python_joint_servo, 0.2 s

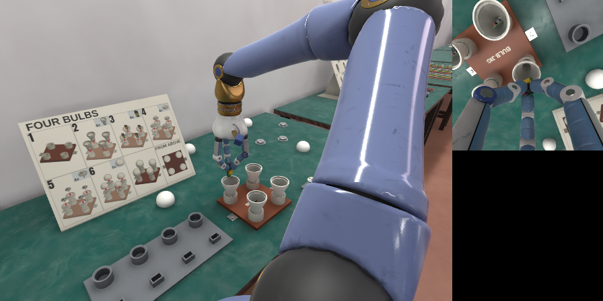R joints -103 -50 -111 97 -49 69 -28, 462 -255 139, 0 1 -100, 84 54 0, 8, tips 0 -9 146, 11 6 146, -12 7 146. Torso joints 496. Base. Camera 24 125 491, 68 -57 -47, -65 -76 -2
arm.servo_j([-1.790, -0.871, -1.942, 1.696, -0.858, 1.209, -0.495])
arm.gripper.move(0.008)
arm.move_thumb(0.000, -0.009, 0.146)
arm.move_index(0.011, 0.006, 0.146)
arm.move_middle(-0.012, 0.007, 0.146)
torso.move(0.496)
base.move(0.000, 0.000, 0.000)

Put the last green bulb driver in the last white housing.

arm.servo_j([-1.792, -0.871, -1.946, 1.696, -0.867, 1.203, -0.494])
arm.gripper.move(0.000)
arm.move_thumb(0.000, -0.002, 0.142)
arm.move_index(0.002, 0.001, 0.141)
arm.move_middle(-0.002, 0.001, 0.140)
